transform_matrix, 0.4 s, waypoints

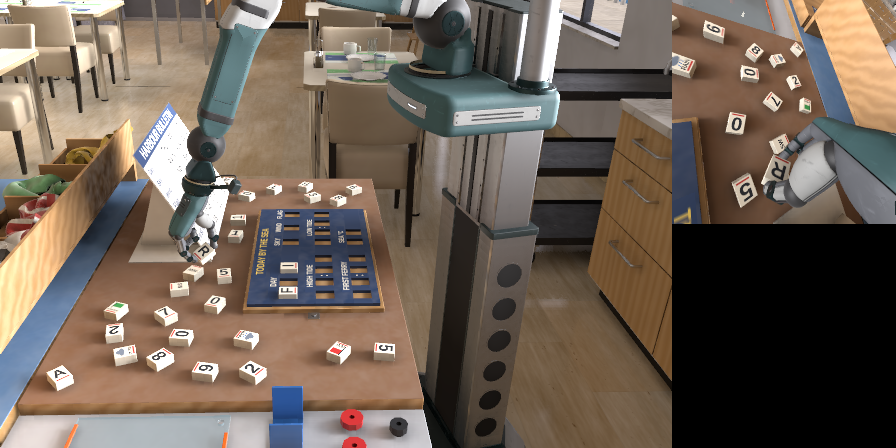R 573 10 888, -33 -22 -92, 87 29 -39, 21, tips 15 22 124, 15 71 125, 7 43 67. Base. Camera 635 1239 1540, -25 -86 -44, -96 27 2
matrix: -0.355 0.874 -0.333 0.573 0.930 0.295 -0.217 0.010 -0.092 -0.387 -0.917 0.888; gripper: 0.021; thumb: 0.015 0.022 0.124; index: 0.015 0.071 0.125; middle: 0.007 0.043 0.067
base: 0.000 0.000 0.000

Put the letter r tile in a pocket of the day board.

matrix: -0.889 0.318 -0.329 0.517 0.453 0.706 -0.544 0.033 0.059 -0.633 -0.772 0.890; gripper: 0.006; thumb: 0.015 0.026 0.124; index: 0.016 0.066 0.124
